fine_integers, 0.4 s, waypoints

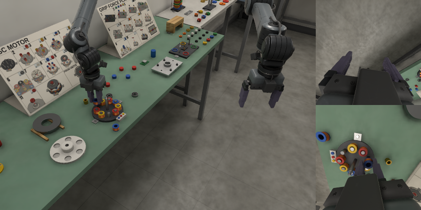R 372 -437 61, 0 0 -100, -22 -98 0, 27. L 570 169 228, 0 0 -100, 0 -100 0, 94. Base. Camera 1244 -185 788, -76 2 -65, 0 100 3
37151,-43673,6143,-31188,3466,-19,2652,56978,16879,22781,-31415,-2,1,9400,0,0,0

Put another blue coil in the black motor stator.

37088,-43609,5709,-31188,3487,-28,2048,56960,16864,22786,-31416,-2,1,9400,-16,-6,-2
